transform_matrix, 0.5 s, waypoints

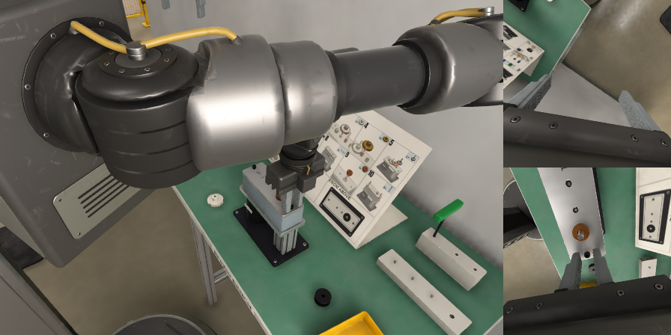R 360 -275 999, 1 0 -100, 91 -41 1, 20. L 582 188 1256, 0 0 -100, 0 100 0, 110. Base. Camera -92 -473 1554, 61 41 -68, 55 -83 0
right matrix: 0.409 0.913 0.005 0.360 0.913 -0.409 -0.005 -0.275 -0.002 0.007 -1.000 0.999; gripper: 0.020
left matrix: -1.000 0.000 0.000 0.582 0.000 1.000 0.000 0.188 0.000 0.000 -1.000 1.256; gripper: 0.110
base: 0.000 0.000 0.000

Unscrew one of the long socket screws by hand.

right matrix: 0.408 0.913 0.006 0.360 0.913 -0.408 -0.005 -0.274 -0.002 0.008 -1.000 0.993
